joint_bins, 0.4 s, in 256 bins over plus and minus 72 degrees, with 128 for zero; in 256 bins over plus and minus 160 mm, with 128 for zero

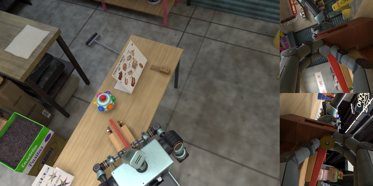R joints -15 7 85 98 -88 -127, 318 -52 103, 5 100 1, -31 1 95, 24, tips 0 -21 146, 12 20 146, -12 20 147. L joints -10 7 82 96 -93 -132, 323 49 102, -5 -100 0, 40 -1 -91, 14, tips 0 16 145, 12 -14 146, -12 -16 146. Torso joints 800. Base. Camera -167 4 1845, 43 -19 -88, -59 -80 -11

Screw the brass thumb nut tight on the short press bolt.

127 128 129 128 128 215 9 128 139 123 128 121 126 128 121 125 128 128 128 128 128 128 1 128 128 128 128 128 128 128 128 128 128 128 128 128
